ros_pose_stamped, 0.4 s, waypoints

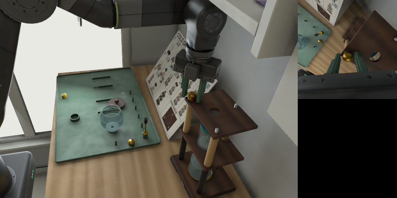R 672 15 306, 0 0 -100, 73 -68 0, 35. Base. Camera 416 -498 734, 19 76 -62, 97 -22 3
pose: {position: {x: 0.6715, y: 0.0153, z: 0.3064}, orientation: {x: 0.916, y: 0.401, z: -0.001, w: 0.001}}
gripper: {position: 0.0346}
base: {forward: 0.0000, left: 0.0000, turn_left: 0.000}

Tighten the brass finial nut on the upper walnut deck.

pose: {position: {x: 0.6716, y: 0.0159, z: 0.3066}, orientation: {x: 0.624, y: 0.781, z: -0.001, w: 0.002}}
base: {forward: 0.0001, left: 0.0001, turn_left: 0.000}
